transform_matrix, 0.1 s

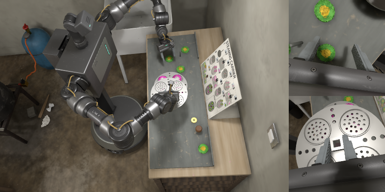R 526 -53 232, -18 68 -71, 97 26 0, 26. L 441 289 93, 25 -29 -92, -76 -65 0, 72. Camera 744 -729 1506, -24 43 -87, 96 26 -14
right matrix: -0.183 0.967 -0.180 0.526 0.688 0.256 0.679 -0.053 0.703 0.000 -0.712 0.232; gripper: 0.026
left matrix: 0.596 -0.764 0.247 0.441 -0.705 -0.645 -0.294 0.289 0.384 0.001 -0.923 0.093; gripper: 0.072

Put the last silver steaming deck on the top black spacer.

right matrix: -0.191 0.964 -0.183 0.517 0.681 0.264 0.683 0.014 0.707 0.006 -0.707 0.235; gripper: 0.016
left matrix: 0.655 -0.711 0.257 0.431 -0.660 -0.703 -0.263 0.327 0.368 0.003 -0.930 0.067
